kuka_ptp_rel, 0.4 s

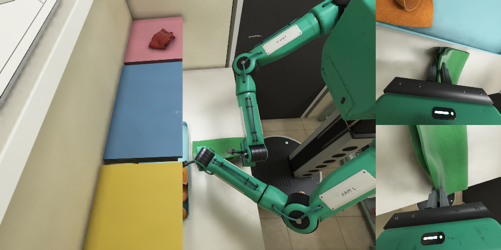R joints 62 -8 -111 76 62 -88 94, 423 104 57, 8 -32 -94, 1 -95 32, 7. L joints 40 25 -58 74 58 -68 41, 635 117 57, 9 -32 -94, 7 -94 32, 11. Torso joints 827. Base. Camera 631 468 1027, 6 -50 -86, -100 2 -8

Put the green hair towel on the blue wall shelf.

R: PTP_REL {A1 3.44, A2 4.02, A3 2.30, A4 8.53, A5 1.44, A6 -3.88, A7 1.60}
R: GRIP(4.4)
L: PTP_REL {A1 1.63, A2 -0.39, A3 0.58, A4 5.03, A5 -0.93, A6 -3.94, A7 5.08}
L: GRIP(6.1)
